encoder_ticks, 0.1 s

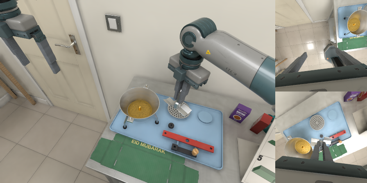R joints 103 36 -87 95 -79 99 -83, 622 -192 221, 0 0 -100, -59 -81 0, 13. L joints 113 51 -75 108 116 -115 65, 495 296 354, 0 0 -100, 0 -100 0, 128. Torso joints 679. Base. Camera 223 -172 666, 63 24 -74, 34 -94 -2
3224,2457,1055,3133,1154,3179,1102,13,3335,2630,1193,3277,3369,735,2786,128,679,0,0,2048

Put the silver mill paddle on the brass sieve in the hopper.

3236,2407,1052,3116,1171,3170,1313,0,3335,2630,1193,3277,3369,736,2786,128,679,0,0,2048
